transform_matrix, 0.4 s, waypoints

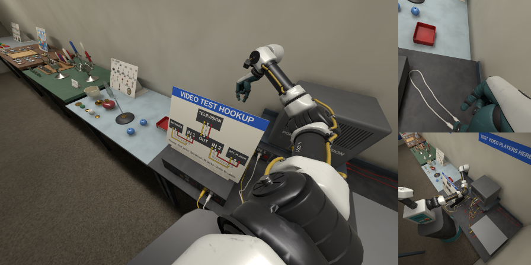R 402 -611 288, -24 16 -96, 95 -16 -26, 10, tips 15 29 124, 15 65 126, 7 43 74, -10 41 66, -21 39 60. Base. Head -38 45. Camera 66 -57 669, 53 -43 -73, -62 -79 1
matrix: 0.193 0.952 -0.239 0.402 0.974 -0.157 0.161 -0.611 0.115 -0.264 -0.958 0.288; gripper: 0.010; thumb: 0.015 0.029 0.124; index: 0.015 0.065 0.126; middle: 0.007 0.043 0.074; ring: -0.010 0.041 0.066; little: -0.021 0.039 0.060
base: 0.000 0.000 0.000
head: -0.667 0.790

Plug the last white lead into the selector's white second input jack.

matrix: 0.350 0.909 -0.225 0.396 0.915 -0.383 -0.125 -0.664 -0.200 -0.163 -0.966 0.151; middle: 0.007 0.043 0.073; ring: -0.010 0.041 0.065
base: 0.000 0.000 0.001
